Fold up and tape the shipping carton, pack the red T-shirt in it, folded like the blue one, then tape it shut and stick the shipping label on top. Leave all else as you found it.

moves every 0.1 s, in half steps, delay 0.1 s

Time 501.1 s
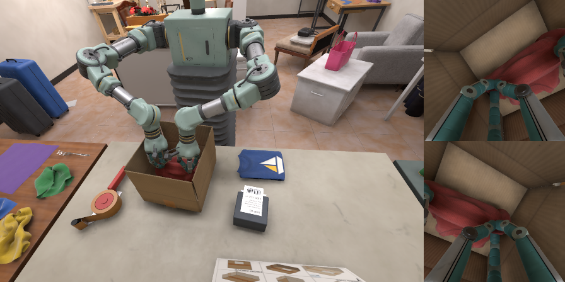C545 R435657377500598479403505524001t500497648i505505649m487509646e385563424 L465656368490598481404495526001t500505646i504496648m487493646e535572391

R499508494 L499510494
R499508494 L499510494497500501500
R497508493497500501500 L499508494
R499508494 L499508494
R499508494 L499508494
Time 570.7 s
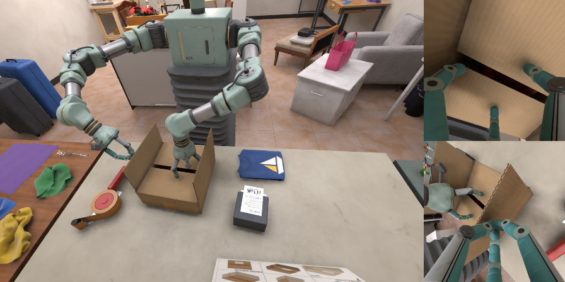C545 R412634373563577486425564517000t500496646i505504647m495504646e357569447 L463660376500600501432500427111t500564647i555468647m445468646e527574391

R532500495
R535502495
R535504495
R533506494 Lm499500501
R534508496
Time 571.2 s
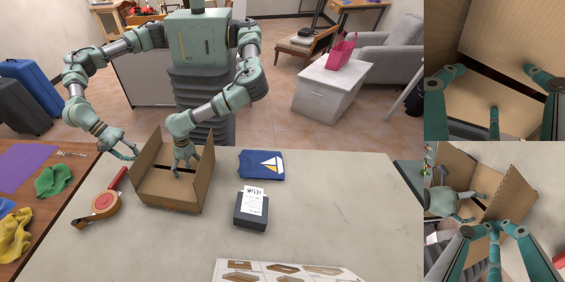C545 R418635372563577485425564517000t500496646i505504647m495504646e360570444 L463660376500600501432500427111t500564647i555468647m445468646e527574391

R535510495
R535514495e521506480
R535516495
R533518494 Lm498500500
R532518495
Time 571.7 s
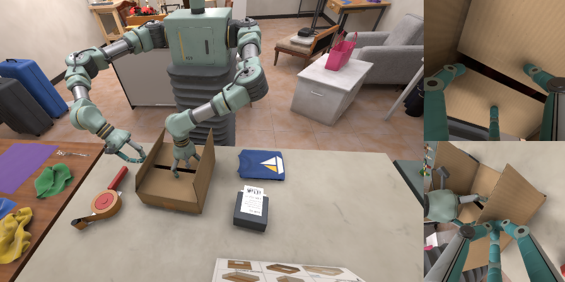C545 R424637370563577485425564517000t500496646i505504647m495504646e363571441 L463660376500600501432500427110t500563647i555468647m446468647e527574391

R529520496
R527522496 Lt500500499m498500499
R527524496
R524524497
R524526497
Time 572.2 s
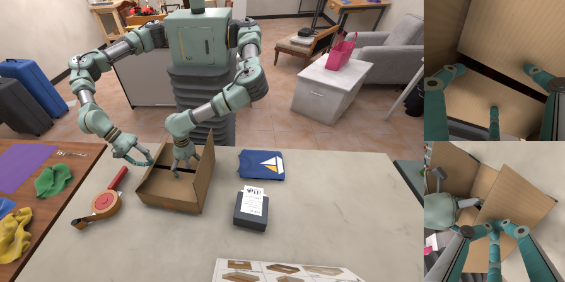C545 R430641369563576485425564517000t500496646i505504647m495504646e366574438 L463660376500600501432500427111t500564646i555468647m445468646e527574391

R521526497
R518524498 Lt500500501
R517524500
R516526498
R516526498
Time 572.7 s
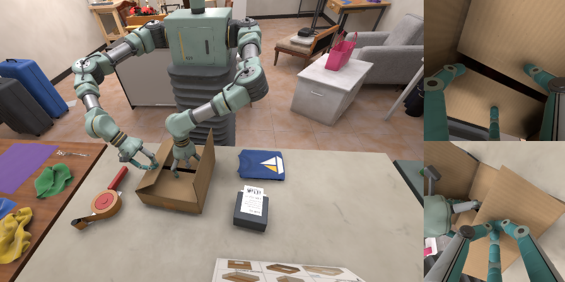C545 R433645368563576485425564517000t500496646i505504646m495504646e369577436 L463660376500600501432500427111t500564647i555468647m445468646e527574391

R513526499
R510524500 Lm498500500
R509524501
R509522501
R506520502 Lt500499500
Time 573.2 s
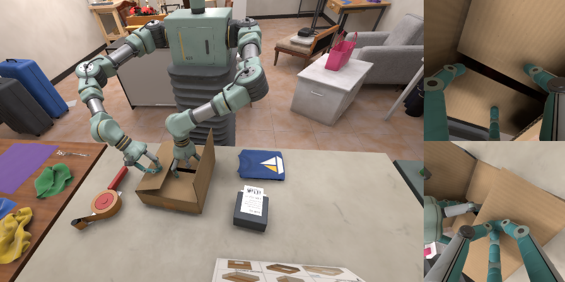C545 R436650368563576485425564517000t500495646i505504646m495504646e371580435 L463660376500600501432500427111t500564647i555468647m445468646e527574391

R503516502
R503514502
R502512501
hold
R501506503 Lm498500501
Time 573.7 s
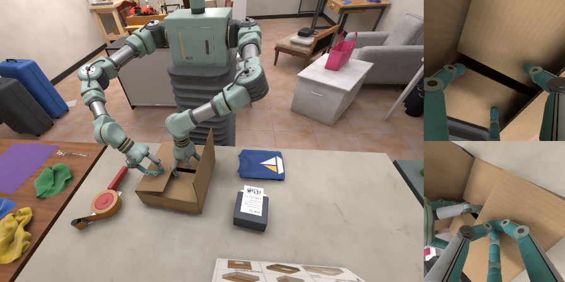C545 R437653367563576486425564517000t500495646i505504646m495504646e372581435 L463660376500600501432500427111t500564647i555468647m445468646e527574391

hold
hold
L503500502
L503494502m498500500
L503486502
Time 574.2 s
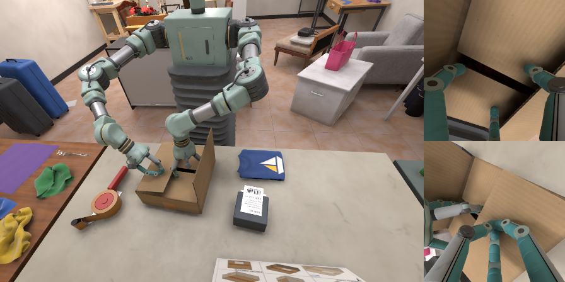C545 R437653367563576485425564517000t500495646i505504646m495504646e372582435 L463660376500600501432500427111t500564647i555468647m445469647e527573391

L502476501
L502464501
L502450501m500499499
L503438499m501500499
L502434501
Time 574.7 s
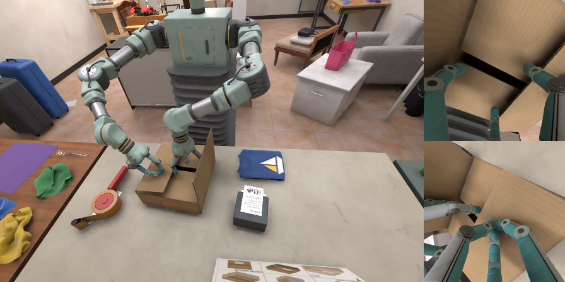C545 R437653367563576486425564517000t500495646i505504646m495504646e372582435 L464654376500600500432500427111t500563647i555469647m444468647e527570391

L502440501500494500500m501500500
L501446503500488500500
L502452504500480500500
L502454504500472500500
L503456507500466500500
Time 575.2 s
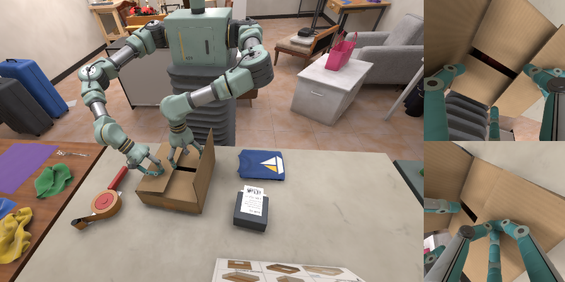C545 R437653367563576485425564517000t500495646i505504646m495504646e372582435 L464641376500600500440500420110t500563647i555469647m445468646e529561391

R499504504 L502458508500462500500
R501508503 L503462509500460500500
R501510503 L503464509500460500500
R501512503 L504466512500460500500
R501512503 L503470514500460500500
